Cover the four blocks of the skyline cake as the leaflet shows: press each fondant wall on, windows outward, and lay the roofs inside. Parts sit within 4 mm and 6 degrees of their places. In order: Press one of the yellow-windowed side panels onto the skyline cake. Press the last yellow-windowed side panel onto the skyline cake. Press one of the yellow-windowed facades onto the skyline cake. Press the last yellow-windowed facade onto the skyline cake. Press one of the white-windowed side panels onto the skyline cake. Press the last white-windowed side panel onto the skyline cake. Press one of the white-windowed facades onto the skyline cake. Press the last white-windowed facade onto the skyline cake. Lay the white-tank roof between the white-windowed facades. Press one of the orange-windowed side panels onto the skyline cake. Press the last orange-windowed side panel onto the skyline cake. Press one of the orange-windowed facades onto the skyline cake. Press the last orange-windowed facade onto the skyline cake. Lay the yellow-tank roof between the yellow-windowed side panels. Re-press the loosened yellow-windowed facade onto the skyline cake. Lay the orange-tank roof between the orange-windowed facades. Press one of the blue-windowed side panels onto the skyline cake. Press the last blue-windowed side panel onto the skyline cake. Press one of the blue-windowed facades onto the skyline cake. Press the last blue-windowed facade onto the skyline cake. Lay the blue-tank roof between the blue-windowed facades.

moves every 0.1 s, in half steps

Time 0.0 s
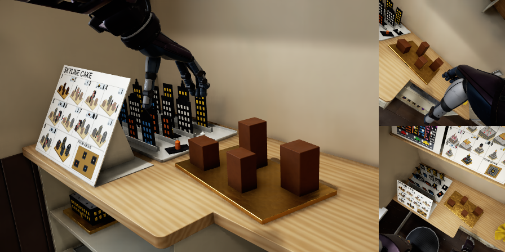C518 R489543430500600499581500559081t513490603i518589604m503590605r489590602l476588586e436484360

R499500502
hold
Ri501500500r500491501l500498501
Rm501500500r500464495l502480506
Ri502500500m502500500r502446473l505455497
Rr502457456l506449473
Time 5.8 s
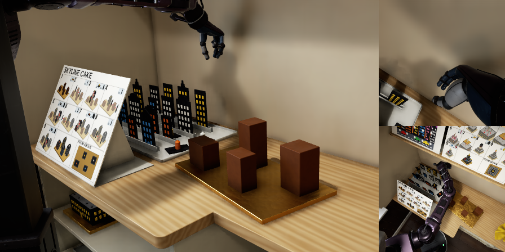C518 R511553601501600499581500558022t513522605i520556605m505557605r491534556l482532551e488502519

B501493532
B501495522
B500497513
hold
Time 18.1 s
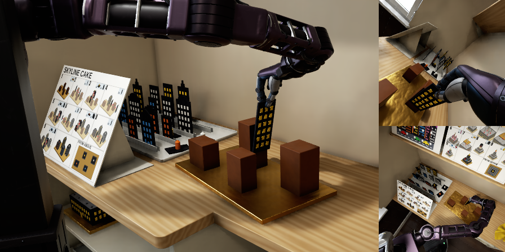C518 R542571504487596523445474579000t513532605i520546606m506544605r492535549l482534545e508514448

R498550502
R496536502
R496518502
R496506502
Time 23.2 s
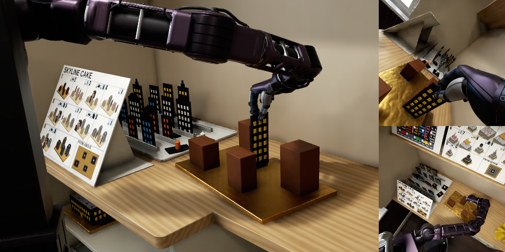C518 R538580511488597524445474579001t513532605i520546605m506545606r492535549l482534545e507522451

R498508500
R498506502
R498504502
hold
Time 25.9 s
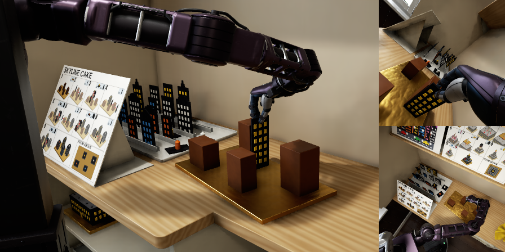C518 R538582511489597524444474579000t513532605i520546605m505545605r492535549l482534545e507523451

R496494500500500498500
R496492500
hold
R498498502
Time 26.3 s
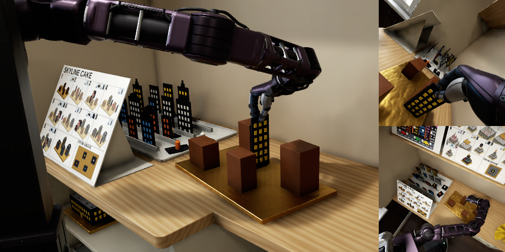C518 R538581511490597524444475579000t513532605i520546605m505545605r492535549l482534545e507522450

R498502502
R498504502
R496504502
hold
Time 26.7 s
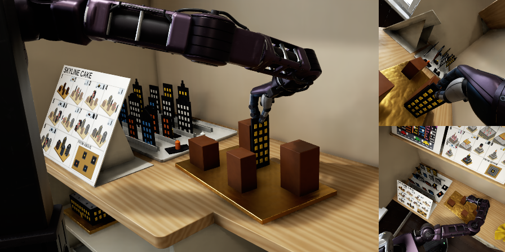C518 R538581511490597524444475579000t513532605i520546605m505545605r492535549l482534545e507523450

hold
hold
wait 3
R498496500500500502500
R498494500498500504500
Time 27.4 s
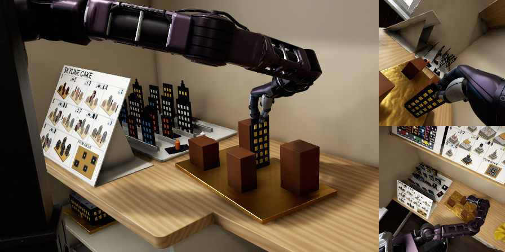C518 R539581510489597524444474579000t513532605i520546605m505545605r492535549l482534545e507523450

R498492502498500504500
R496494502
R496498500
R496502500
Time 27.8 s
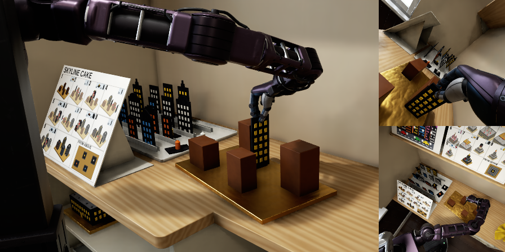C518 R538581510488597523445474579000t513532605i520546605m505545605r492535549l482534545e507522451

R498504500
R498504502
hold
R496500502
hold
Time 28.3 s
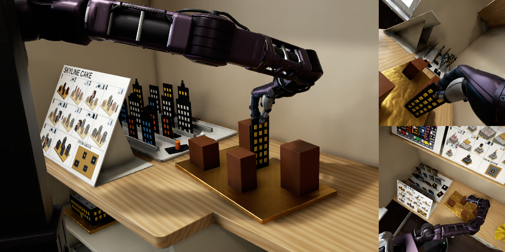C518 R539582510488597523445474579000t513532605i520546605m505545605r492535549l482534545e507523452

hold
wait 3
Ri499496499m500495498
hold
hold
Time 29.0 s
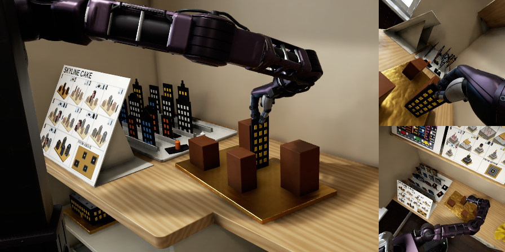C518 R539582510488597523445474579000t512532605i520546606m505545606r492535549l482534545e507523451

R498496502
R496492500
R496492500
R496494500
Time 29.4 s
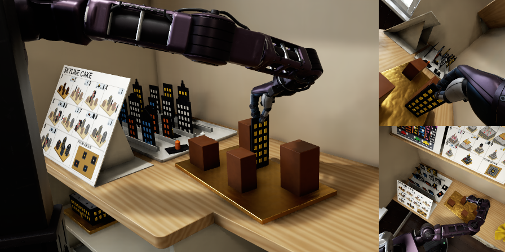C518 R539581510488597523445474579000t512532605i520546606m505545606r492535549l482534545e507522451

R498498502
R498500502500500502500
R496502503
R496504503
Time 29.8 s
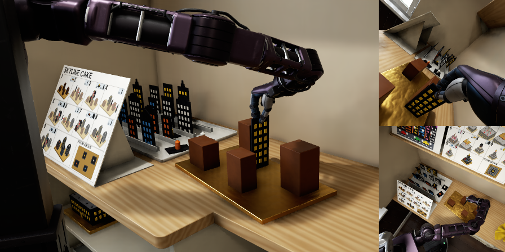C518 R538581510487597523445474579000t512532605i520546606m505545606r492535549l482534545e507523452

hold
hold
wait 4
R496498503
R493498507
